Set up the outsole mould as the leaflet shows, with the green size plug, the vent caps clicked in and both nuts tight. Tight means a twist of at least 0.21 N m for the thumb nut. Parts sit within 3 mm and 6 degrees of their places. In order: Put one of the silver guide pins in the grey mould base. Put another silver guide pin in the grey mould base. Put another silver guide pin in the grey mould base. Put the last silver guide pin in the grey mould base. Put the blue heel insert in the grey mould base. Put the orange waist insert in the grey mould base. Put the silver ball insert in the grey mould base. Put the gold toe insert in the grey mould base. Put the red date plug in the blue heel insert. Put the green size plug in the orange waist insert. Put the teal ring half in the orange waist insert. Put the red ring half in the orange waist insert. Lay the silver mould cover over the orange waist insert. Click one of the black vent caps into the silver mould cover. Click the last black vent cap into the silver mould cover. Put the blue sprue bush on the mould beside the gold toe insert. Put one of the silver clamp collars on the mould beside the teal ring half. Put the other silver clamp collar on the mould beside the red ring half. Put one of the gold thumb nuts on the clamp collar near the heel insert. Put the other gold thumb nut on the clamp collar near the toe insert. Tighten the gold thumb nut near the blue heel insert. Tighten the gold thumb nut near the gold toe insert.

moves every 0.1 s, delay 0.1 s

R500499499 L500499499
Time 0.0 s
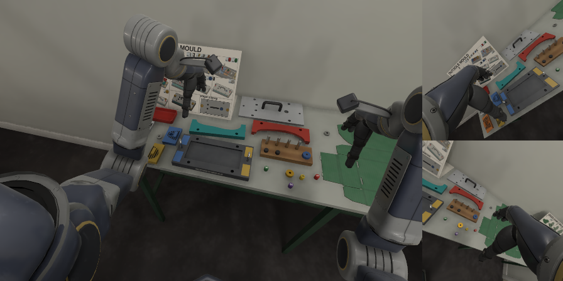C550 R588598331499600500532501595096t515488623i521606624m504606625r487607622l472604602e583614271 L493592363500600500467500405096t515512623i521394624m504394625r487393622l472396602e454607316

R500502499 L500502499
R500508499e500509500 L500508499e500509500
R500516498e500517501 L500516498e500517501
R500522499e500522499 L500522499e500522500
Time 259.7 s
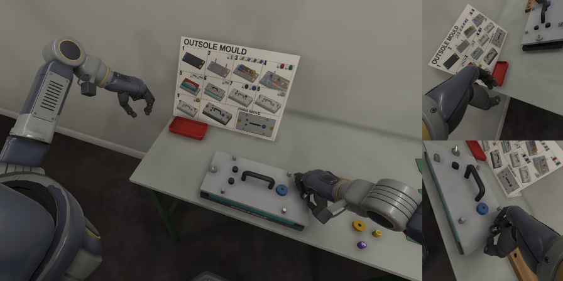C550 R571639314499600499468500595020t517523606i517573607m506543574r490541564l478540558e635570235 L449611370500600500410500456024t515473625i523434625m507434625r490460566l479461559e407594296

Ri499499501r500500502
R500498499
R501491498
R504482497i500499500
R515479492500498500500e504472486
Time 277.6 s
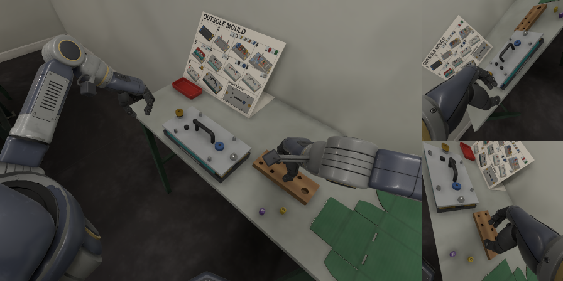C550 R557617324498600501506499600038t515520624i524574626m506574626r490540566l479540559e625549264 L449611370501600500410500456024t515473625i523434625m507434625r490460566l479461559e407594296

R553503486500516500500e518499458
R553503486500515500500e514499457
R553502486501515500500e510498458
R552502485501516500500e507498460
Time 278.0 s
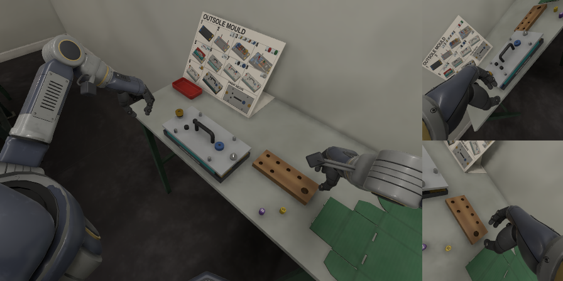C550 R580618318497600502529499596038t515520624i524574626m506574626r490540566l479540559e633549245 L449611370500600500410500456024t515473625i523434625m507434625r490460566l479461559e407593296

R552502485500516500500e505499462
R553503485500516500500e502500465
R553503486501516500500e500500468
R552503486501516500500e499501471
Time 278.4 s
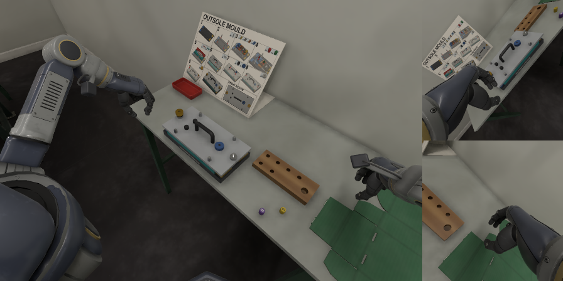C550 R604620313498600503552498585038t515520624i524574626m506574626r490540566l479540559e636549228 L449611371500600500410500456024t515473625i523434625m507434625r490460566l479461559e406594296

R552504486500516500500m500499499e498501476
R553504485500516500500e497501480
R553503485501516499500e497502482
R552503485501516499500e498503484
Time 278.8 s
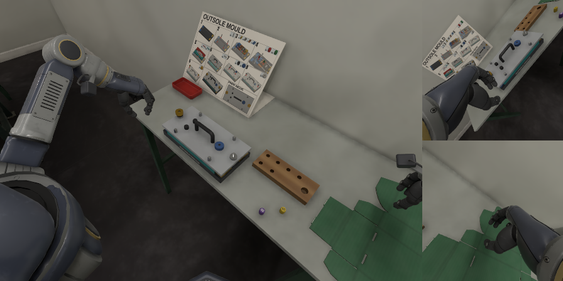C550 R627621307498600505571498570038t515520624i524574626m506573625r490540566l479540559e635549215 L449611371500600500410500456024t515473625i523434625m507434625r490460566l479461559e406594296

R551503485501516500500e498503489
R552504486501516500500e499504492
R553505486500516499500e500505496
R552505486500516499500e501506501
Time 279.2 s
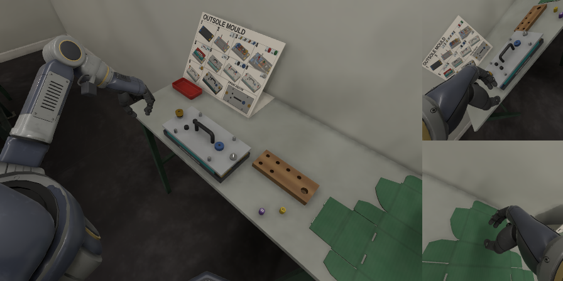C550 R650624302499600506586497551038t515520624i524574626m506573625r490540566l479540559e634550209 L449611371500600500410500456024t515473625i523434625m507434625r490460566l479461559e406594296

R551505485501516500500e501507503
R551506485501516499500e501507503
R551507486501516499500e502509507
R552507487501516499500e503510511
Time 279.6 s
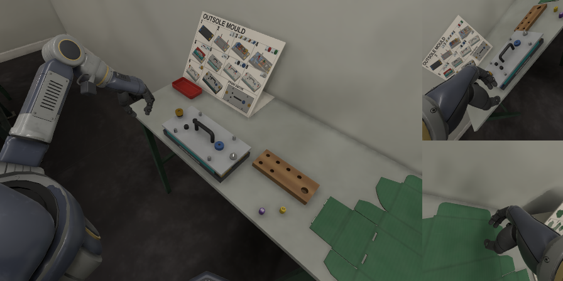C550 R674626296501600507596497528038t515520624i524574626m506573625r490540566l479540559e634552210 L449610371500600500410500456024t515473625i523434625m507434625r490460566l479461559e406593296

R552508486500516499500e504511517
R551510487500515499500e504514520
R550512488500515499500e503515525
R546514489501514499500
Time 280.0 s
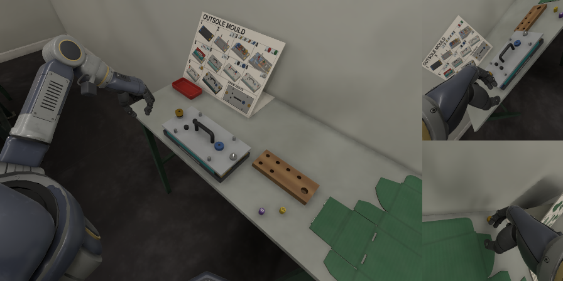C550 R697631291503600507600497505038t515520624i524574626m506573625r490540566l479540559e636558216 L449611371500600500410500456024t515473625i523434625m507434625r490460566l479461559e406594296

R539515491501512499500
R526516493500509499500
R514514496500505499500
R506508498
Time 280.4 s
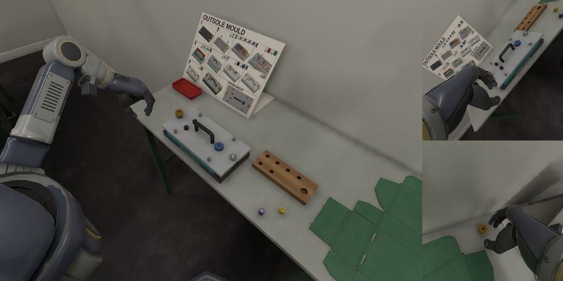C550 R712639288504600506599497489038t515520624i524574626m506573625r490540566l479540559e636566227 L449611370500600500410500456024t515473625i523434625m507434625r490460566l479461559e406594296

R501502499
R499499500500500499500
hold
hold
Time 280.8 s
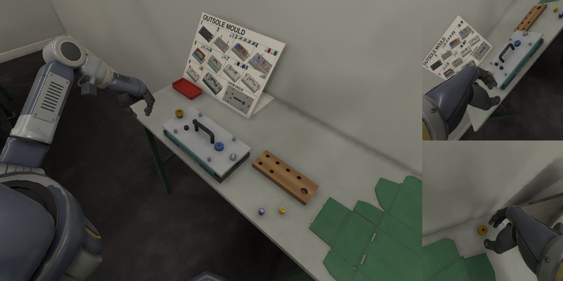C550 R713640288505600507599496488038t515520624i524574626m506573625r490540566l479540559e636568229 L449611370500600500410500456024t515473625i523434625m507434625r490460566l479461559e406594296

hold
hold
R499498500
hold
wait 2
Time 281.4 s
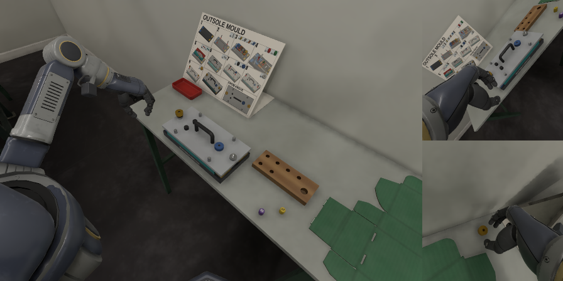C550 R713640288505600507599496488038t515520624i524574626m506573625r490540566l479540559e635568229 L449611370500600500410500456024t515473625i523434625m507434625r490460566l479461559e406594296

R502504502
R505508505
R506511506
R504512505
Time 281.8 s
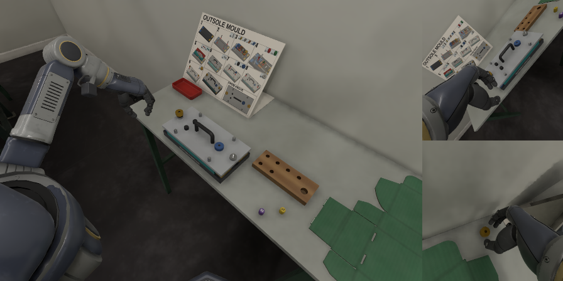C550 R715642290505600507599496488038t515520624i524574626m506573625r490540566l479540559e635570232 L449611371500600500410500456024t515473625i523434625m507434625r490460566l479461559e406594296

R502511502
R500510499
R499506498
hold
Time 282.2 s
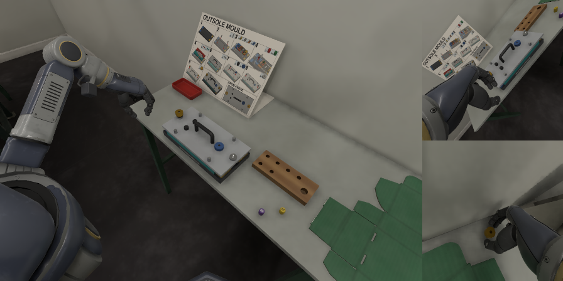C550 R716647291505600507599496488038t515520624i524574626m506573625r490540566l479540559e634573236 L449611370500600500410500456024t515473625i523434625m507434625r490460566l479461559e406594296

R499499499
Rt500504500i500495499m500497500
Ri500494499m500496500
Rt500504500i500495500m500496500
Rt500504500i500497500m500496500
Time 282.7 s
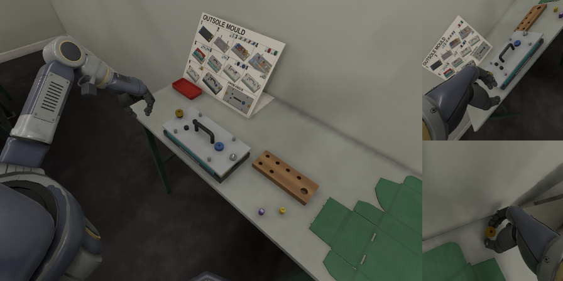C550 R716647291505600507599496488032t515523624i524570625m506571625r490540566l479540559e634574236 L449611370500600500410500456024t515473625i523434625m507434625r490460566l479461559e406594296

Ri500497500m500496500
Rt500504500i500496500m500496500
Rt500504500i500496500m500496500
Rt500501500i500501500m501500500
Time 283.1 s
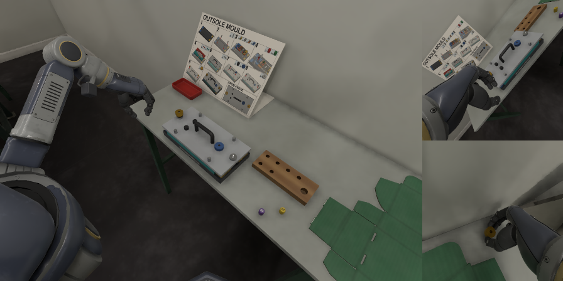C550 R716647291505600507599496488024t515527624i524565625m506566625r490540566l479540559e634574236 L449611370500600500410500456024t515473625i523434625m507434625r490460566l479461559e406594296

Rt500504499i499499499m500499499r500500499
Rt501509498i499497499m500497499r500500497l500500498
Ri499496499m500496498
Rt501509498i500495499m500495499r500500497l501500497
Rt500509498r500500497
Rl501501498
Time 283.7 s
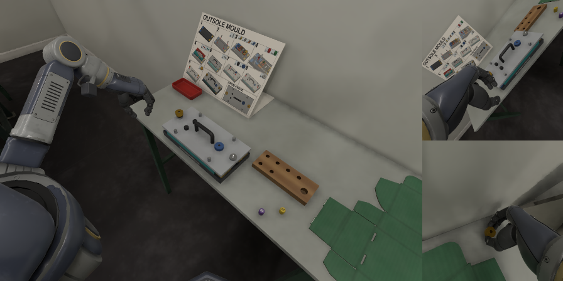C550 R716647291505600507599496488022t515528624i524565625m506566625r490540563l479540556e634574236 L449611370500600500410500456024t515473625i523434625m507434625r490460566l479461559e406594296

Rm500495498r500500497l500500498
Rl500500498
Rr500501497l500500498
hold
R499498499r500501498l500501498
R499496499
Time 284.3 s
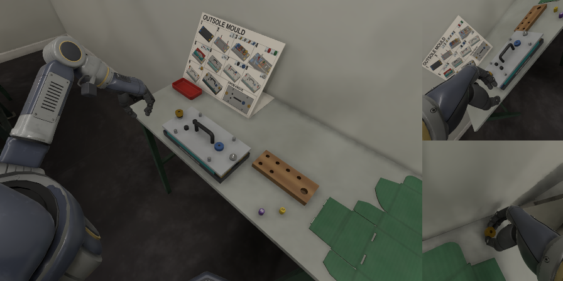C550 R716647291505600507599496488022t515528624i524565625m507565625r490541558l479540553e634574236 L449611370500600500410500456024t515473625i523434625m507434625r490460566l479461559e406594296

R498490500
R495484501500498500500r500501499l500501499
R483476504500494500500e505479481
R469471506500489500500
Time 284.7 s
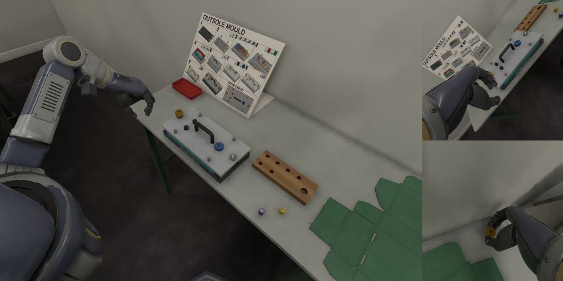C550 R715644291505600507599496489022t515528624i524565625m507565625r490541557l478541552e634572234 L449611370500600500410500456024t515473625i523434625m507434625r490460566l479461559e406594296

R458472507500485500500t501509497r499501499
R453476510500483500500
R451480512500482501500e499482474
R450483513500481501500e497483479
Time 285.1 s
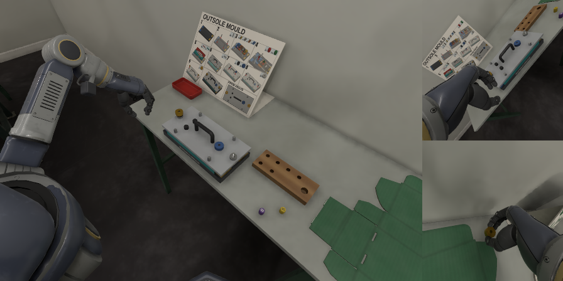C550 R698632295504600507599495510022t515528624i524565625m507565625r490542556l478542551e636561219 L449610370500600500410500456024t515473625i523434625m507434625r490460566l479461559e406594296

R449485513500481501500e497487483
R449486512500481501500e497489486
R450486512500480500500e497489489
R450488512500480500500e497490491
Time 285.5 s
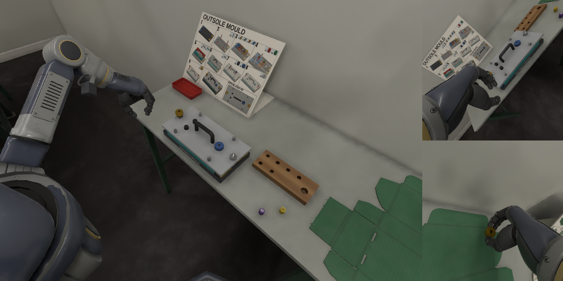C550 R676626300502600508593495537022t515528624i524565625m507565625r489542556l478542551e635555211 L449611371500600500410500456024t515473625i523434625m507434625r490460566l479461559e406594296

R450489512500481501500e497490493
R449489512500481501500e498492496
R449490512500481501500e499493499
R450491512500481501500e500493502
